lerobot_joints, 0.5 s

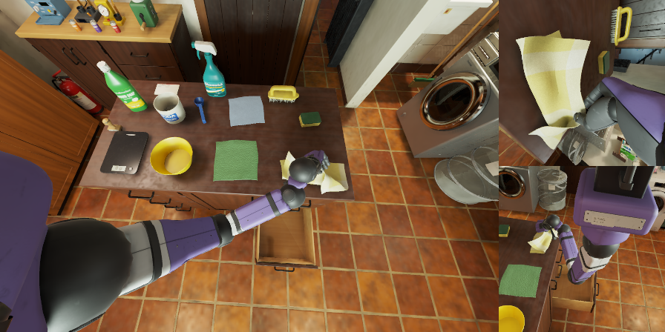R joints -27 12 107 -38 -74 -47, 466 299 677, 70 -15 -70, -6 96 -27, 0, tips 15 43 123, 17 54 120, 3 48 123, -13 48 120, -28 49 106. Torso joints 422. Base. Camera 197 56 1308, -2 36 -93, 100 6 0
{"j1.pos": -26.6, "j2.pos": 12.4, "j3.pos": 107.5, "j4.pos": -37.9, "j5.pos": -73.6, "j6.pos": -46.9, "grip.pos": 0, "thumb_x.pos": 15.5, "thumb_y.pos": 42.7, "thumb_z.pos": 122.6, "index_x.pos": 17.0, "index_y.pos": 53.7, "index_z.pos": 120.4, "middle_x.pos": 3.0, "middle_y.pos": 47.6, "middle_z.pos": 122.5, "ring_x.pos": -12.6, "ring_y.pos": 48.0, "ring_z.pos": 119.5, "little_x.pos": -27.7, "little_y.pos": 49.4, "little_z.pos": 105.9, "t1.pos": 422.0, "forward.pos": 0.0, "left.pos": 0.0, "turn_left.pos": 0.0}

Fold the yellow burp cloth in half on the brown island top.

{"j1.pos": -21.6, "j2.pos": 15.0, "j3.pos": 106.1, "j4.pos": -59.1, "j5.pos": -70.5, "j6.pos": -31.1, "grip.pos": 0, "thumb_x.pos": 17.6, "thumb_y.pos": 63.6, "thumb_z.pos": 112.7, "index_x.pos": 20.2, "index_y.pos": 40.7, "index_z.pos": 115.5, "middle_x.pos": 5.0, "middle_y.pos": 43.6, "middle_z.pos": 119.5, "ring_x.pos": -12.6, "ring_y.pos": 47.9, "ring_z.pos": 119.5, "little_x.pos": -27.6, "little_y.pos": 49.4, "little_z.pos": 105.9, "t1.pos": 422.0, "forward.pos": 0.0, "left.pos": 0.0, "turn_left.pos": 0.0}
